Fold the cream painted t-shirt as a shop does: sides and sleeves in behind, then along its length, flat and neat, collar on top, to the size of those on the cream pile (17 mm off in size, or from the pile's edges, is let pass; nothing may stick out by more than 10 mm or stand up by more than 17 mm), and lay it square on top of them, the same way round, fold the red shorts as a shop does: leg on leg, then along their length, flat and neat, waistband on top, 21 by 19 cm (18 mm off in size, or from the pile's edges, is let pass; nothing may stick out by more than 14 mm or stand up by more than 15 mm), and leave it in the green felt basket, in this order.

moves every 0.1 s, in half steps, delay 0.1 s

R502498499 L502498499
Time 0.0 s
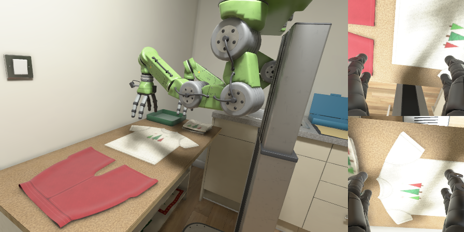C516 R523566510500600500463500407126t518426647i518574647m482574647r482426647e589531482 L470561464500600500538500593126t518574647i518426647m482426647r482574647e522526414

B499495496
B496483486
B492470473
B490461466
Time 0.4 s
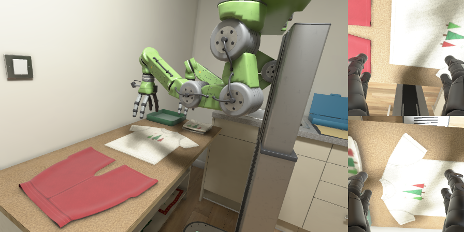C516 R528566516501600501459501409126t518426647i518574647m482574647r482426647e595531486 L474562472501600501541499591126t518574647i518426647m482426647r482574647e525526422

R512502512 B490462467
L507498505 B493471476
hold
hold
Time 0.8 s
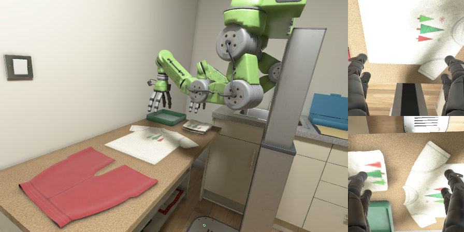C516 R545567533499600499453499412126t518426647i518574647m482574647r482426647e606531495 L488561493499600499548502588126t518574647i518426647m482426647r482574647e532526435

hold
hold
hold
hold
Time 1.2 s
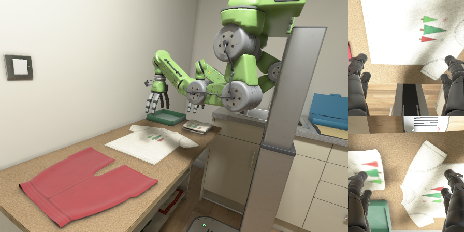C516 R541566528501600501453501412126t518426647i518574647m482574647r482426647e605531495 L484562488501600500547499588126t518574647i518426647m482426647r482574647e531526435

hold
hold
hold
hold
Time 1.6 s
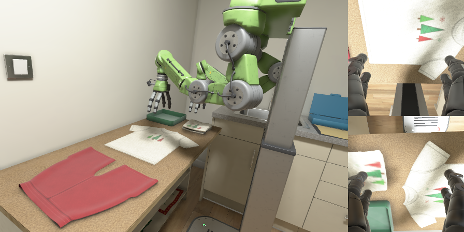C516 R543566531500600500453500412126t518426647i518574647m482574647r482426647e605531495 L486561491500600500547500588126t518574647i518426647m482426647r482574647e532526435

hold
R501500497500498500500 L501500497500498500500
R503504501500496500500t500501500 L504502498500496500500t500499500i500501500m500501500r500499500
R501506502500492500500t500505502i500492503m500492503r500508503 L502506495500492500500t500494502i500508503m500508503r500492503
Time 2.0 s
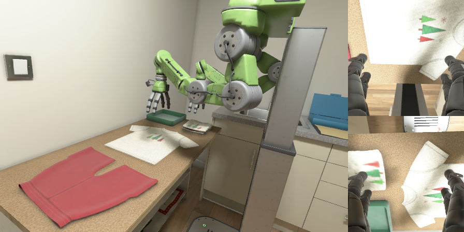C516 R542567530501600500454500411126t518426647i518574647m482574647r482426647e605531495 L485562490500600500546500589126t518574647i518426647m482426647r482574647e532526435

R496510500500490500500t500502500i500498500m500498500r500502500 L500512491500490500500t500498500i500502500m500502500r500498500
R490514499500486500500t500506502i500491503m500491503r500509503 L497516486500486500500t500493502i500510503m500510503r500490503
R488516499501482502500t500516504i500475505m500475505r500525505 L497520481500482500500t500484504i500525505m500525505r500475505
R488520499501476502500t500502499i500499499m500499499r500501499e491522505 L496524480500476500500t500498499i500501499m500501499r500499499e507516487
